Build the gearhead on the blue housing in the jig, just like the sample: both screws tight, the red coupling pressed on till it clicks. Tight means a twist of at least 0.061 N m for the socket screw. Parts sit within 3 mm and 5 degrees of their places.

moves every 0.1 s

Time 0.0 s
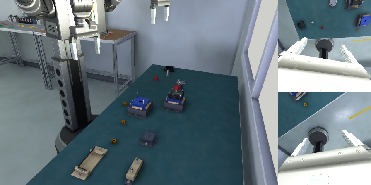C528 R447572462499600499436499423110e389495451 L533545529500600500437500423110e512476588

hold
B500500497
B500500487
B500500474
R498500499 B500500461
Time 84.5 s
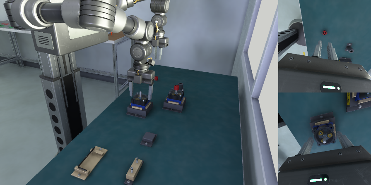C528 R507615448501600499592499461079e474520405 L533599535500600500584500446020e549505588

R499495500
R500490499
R500484495500497500500
R500480490500493500500
R499483477500483500500e488481486
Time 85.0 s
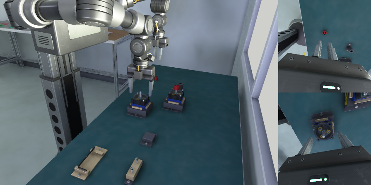C528 R507610446501600499594499465079e472516403 L533599535500600500584500446020e549505588

R498489464500473500500e483482480
R497497450500462501500e479486474
R497503442500455501500e476491471
R496506437500452500500e475493472
R496506437500452500500e475493475
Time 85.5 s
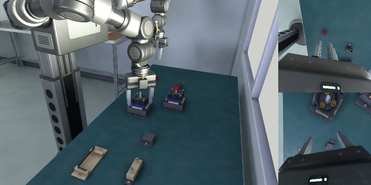C528 R506609420501600500594499533079e462510392 L533599535500600500584500446020e549505588

R497504437500452500500e477492479
R498505437500451500500e478499479
R498505437500451499500e479507479
R497507436500451500500e480514479
R497507436500451500500e482516482
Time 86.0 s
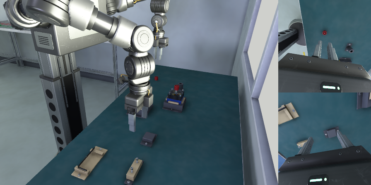C528 R504612390500600501541499591079e452511381 L533599535500600500584500446020e549505588

R497507438499452500500e486516486
R497506441499454499500e490515490
R498505448499458499500e494512494
R498503461500469500500e498510497
R499502474500479500500e500509499
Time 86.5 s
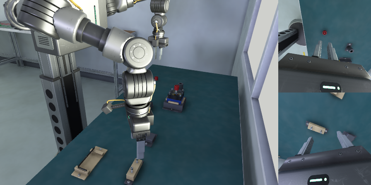C528 R503614366500600501477499597079e448518377 L533598535500600500584500446020e549505588

R499500488499490500500e500505499
R499501496499496500500
hold
hold
hold
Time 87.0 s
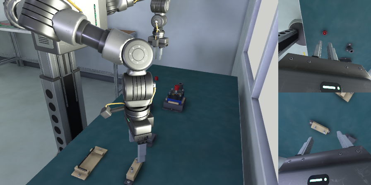C528 R503614364500600500471499596079e448519377 L533599535500600500584500446020e549505587

R500503500500500500460
R500507500500500500460
R500513500500500500460
R501517499500500500460
R501518499500500500464
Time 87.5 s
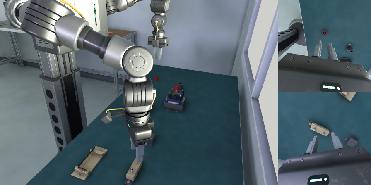C528 R503620363500600501471499596039e448522377 L533599535500600500584500446020e549505588

R500516500
R500511500
R500506500
hold
R500500500
hold
R500500500
hold
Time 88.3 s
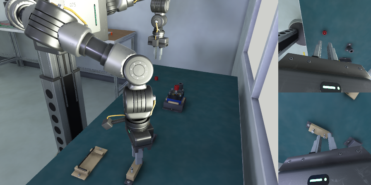C528 R503624363500600501471499596022e449526378 L533599535500600500584500446020e549505588

R500500500500500500478
hold
hold
hold
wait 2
R500498500
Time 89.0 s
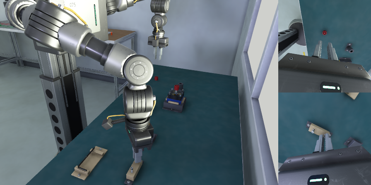C528 R503624363500600501471499596007e450526378 L533599535500600500584500446020e549505588

R500494500
R500487500
R499480500
R499475505500496500500
R498474513500490500500
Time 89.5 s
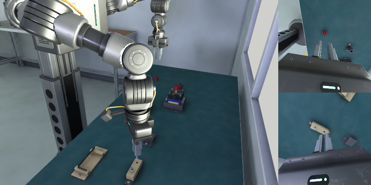C528 R503616364500600500468500595007e448521377 L533599535500600500584500446020e549505587

R498477525501481500500
R497482537501472500500
R497486547500463501500
R497490555500458501500
R497492558500456501500
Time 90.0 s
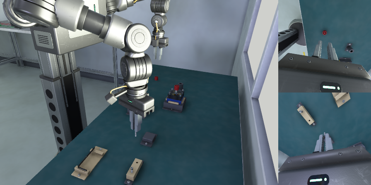C528 R501608385499600500423499564007e447511377 L533599535500600500584500446020e549505587

R497492559501455500500
R497492559501455500500e513482516
R496492559501455500500
R495492559500455500500
R496491559500456500500
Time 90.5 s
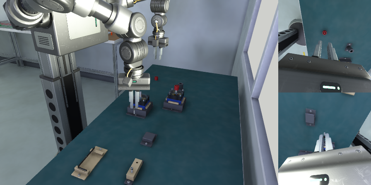C528 R499604413500600499400500493007e453503385 L533598535500600500584500446020e549505588

R496492559500456501500
R497493558501456501500
R497494555501457501500
R497497550501461500500
R497501540500469500500
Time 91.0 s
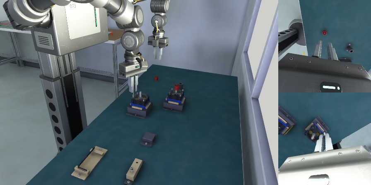C528 R498602437499600499425499434007e464498399 L533599535500600500584500446020e549505588

R498506528500478500500e515499521
R499509516500487500500
R500509506
R500506501
R500503499
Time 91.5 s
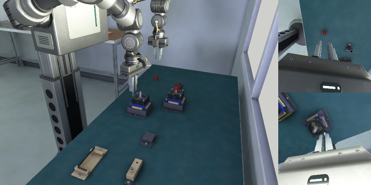C528 R498605445499600499440499420007e469499405 L533599535500600500584500446020e549505588

hold
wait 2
R500500500
R500502499
R500503499
R500503500
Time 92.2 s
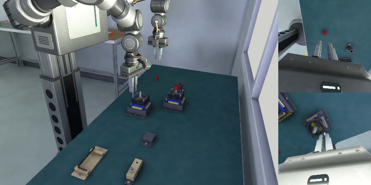C528 R498606445499600499440499420007e469500404 L533599535500600500584500446020e549505588

R500502500
R500503500
R500503500
R500503500
R500503500
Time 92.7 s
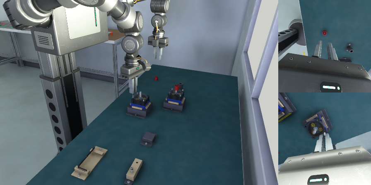C528 R498607445500600499440499420007e469501405 L533599535500600500584500446020e549505588

R500504500
R499505500
R500505500
R500500500
hold
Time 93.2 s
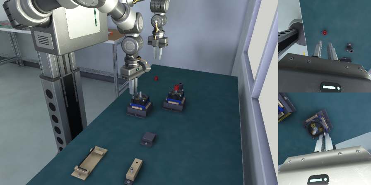C528 R498608445500600499440499420007e470502405 L533599535500600500584500446020e549505588

hold
hold
hold
hold
hold
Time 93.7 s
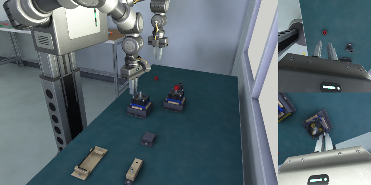C528 R498608445500600499440499420007e470502405 L533599535500600500584500446020e549505588

R499499500
R499498500
R500498499
hold
R501502499
R500504500
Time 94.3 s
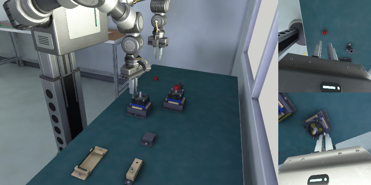C528 R498608444500600499440499420007e469501404 L533599535500600500584500446020e549505588

R500506500
R500500500
hold
hold
hold
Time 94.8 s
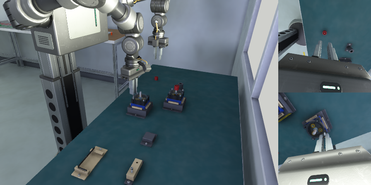C528 R498608444499600499440499420007e470502404 L533599535500600500584500446020e549505588

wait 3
R500499500
R500498500
R499497500
R498498501
R498501501
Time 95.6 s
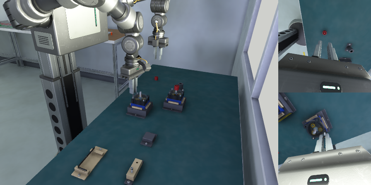C528 R498607445500600499440499420007e469501404 L533599535500600500584500446020e549505588

R499504500
R499505500
R500505500
R500505500
R500506500
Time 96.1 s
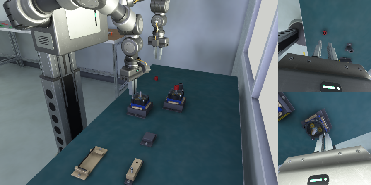C528 R497610445499600499440499420007e470503404 L533599535500600500584500446020e549505588

R500506500
R500506500
R500505500
R500505500
R500505500
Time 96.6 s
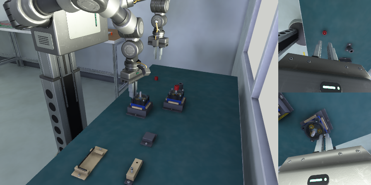C528 R498612445499600499440499420007e471505404 L533599535500600500584500446020e549505588

R499505500
hold
R500501500
R500500500
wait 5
R500500500500524500500
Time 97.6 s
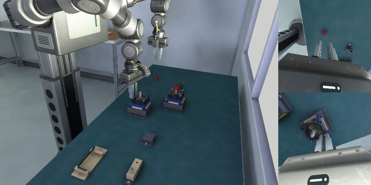C528 R498613445500600499440499420007e471506404 L533599535500600500584500446020e549505588

R500500500500549500500
R500500500500565500500
R501500500500566500500
R501500500500566500500
R501500500500567500500e498509494
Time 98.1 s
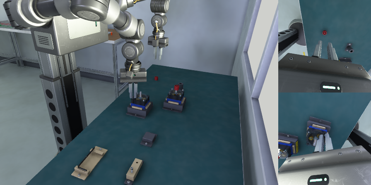C528 R498613445499600500400499502007e470512401 L533599535500600500584500446020e549505588

R501500500500567499500e498508495
R501500500500567499500e498509495
R501500500500566500500e498511494
R501500500500567500500e499511496
R501500499500566500500e499510497
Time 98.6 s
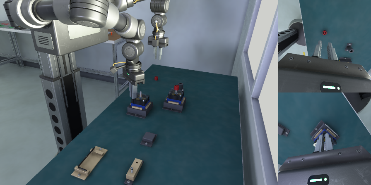C528 R498613445499600501448499586007e469516399 L533598535500600500584500446020e549505588

R501500499500566499500
R501500499500567500500e499502499
R501500499499567500500e501498501
R501499499499566500500e500501499
R500500499499566500500e499503497
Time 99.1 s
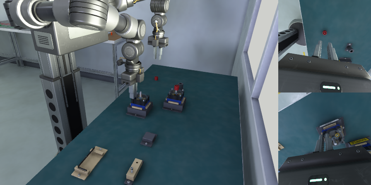C528 R499613445500600501562499578007e469518398 L533598535500600500584500446020e549505588

R500500499500567500500e499498499
R500499499500566500500e500498501
R500499499499566500500e500501499
R499499499499567500500e500497500
R499499499500567500500e500497501
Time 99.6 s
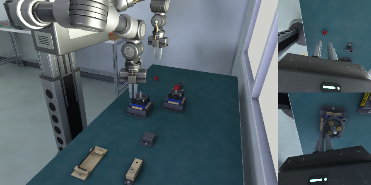C528 R498614444501600500598499479007e469519398 L533599535500600500584500446020e549505588

R499500499500566500500e499501499
R499500499500566500500e500498501
R499499500500566500500e501498502
R499499500500567500500e500502500
R499499500500563500500e499508498
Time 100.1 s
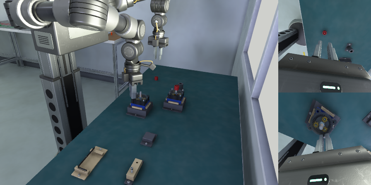C528 R498614444500600499525499403007e469519398 L533599535500600500584500446020e549505588

R499499500500542500500e499506498
R499499500500519500500
hold
hold
hold
R499499500500496500514
